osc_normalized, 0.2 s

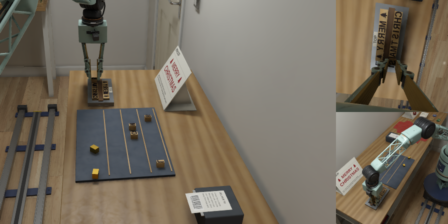R 988 292 61, 0 -1 -100, -65 76 0, 24. Base. Camera -247 -744 820, 77 40 -51, 50 -86 7

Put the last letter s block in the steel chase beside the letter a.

[-0.003, -0.017, -0.011, 0.006, -0.001, -0.007, 0.83, 0.000, 0.000, 0.000]
